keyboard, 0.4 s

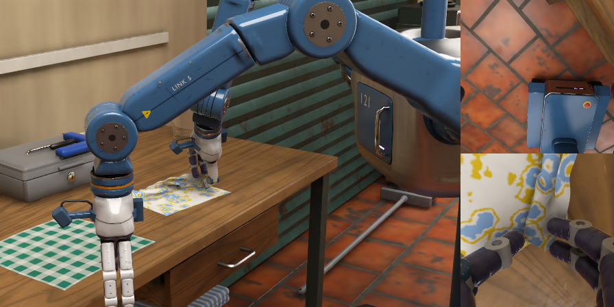R -54 535 1582, -7 87 49, -44 -47 77, 20, tips 0 -20 146, 12 16 147, -12 18 146. L -160 497 964, 0 100 0, -22 0 98, 126, tips 0 75 145, 12 -74 147, -12 -74 147. Camera 567, 0 29 96, 100 -1 0

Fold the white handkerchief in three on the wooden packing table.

R> a25 r38 s9 k11 q4 l2 z3 thumb 0 1 0 middle 0 -1 0
